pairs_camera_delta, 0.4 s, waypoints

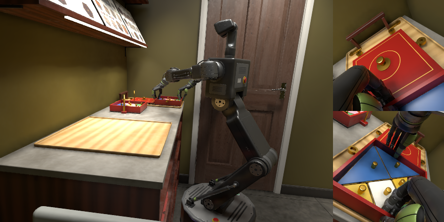R 132 -100 1815, -12 99 10, -98 -14 13, 1, tips 15 40 124, 21 55 125, 5 56 125, -13 56 122, -28 56 110. L -79 -111 1818, -2 94 33, 99 7 -16, 1, tips 15 -39 124, 19 -54 125, 5 -55 125, -12 -55 122, -29 -54 110. Base. Camera 1196, 4 -98 -22

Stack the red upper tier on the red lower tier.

R: position x=+0 y=-8 z=-1 rotation rx=-0.1 ry=+0.5 rz=-0.2 grip=-1 thumb thumb_x=+4 thumb_y=+33 thumb_z=-17 index index_x=-1 index_y=-17 index_z=-8 middle middle_x=+0 middle_y=-9 middle_z=-4 ring ring_x=+1 ring_y=-5 ring_z=-1 little little_x=+1 little_y=-4 little_z=-1 | L: position x=+1 y=-8 z=-1 rotation rx=+0.1 ry=-0.5 rz=-0.2 grip=-1 thumb thumb_x=+4 thumb_y=-33 thumb_z=-18 index index_x=+1 index_y=+19 index_z=-10 middle middle_x=+0 middle_y=+9 middle_z=-4 ring ring_x=+1 ring_y=+5 ring_z=-2 little little_x=+2 little_y=+3 little_z=-1 | base forward=+0 left=+0 turn_left=+0.0
